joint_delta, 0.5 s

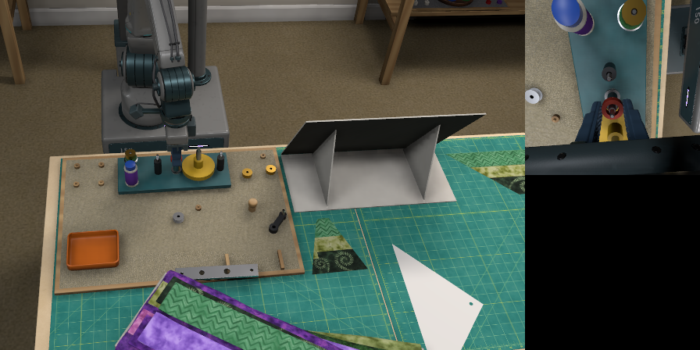R joints 7 -3 17 131 1 52 99, 370 55 81, 0 0 -100, -100 0 0, 27. Torso joints 460. Base. Camera 1443 -17 1223, -65 18 -74, 16 98 9

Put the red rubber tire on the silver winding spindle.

R500501500502499496500497 B500500500
